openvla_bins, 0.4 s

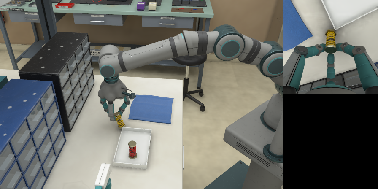R -121 89 1194, 1 82 58, -90 26 -35, 23, tips 0 -22 178, 19 11 178, -16 10 176. Camera 818, -1 -82 -57

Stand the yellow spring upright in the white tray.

142 134 119 128 128 128 21 128 129 128 126 129 128 129 127 128
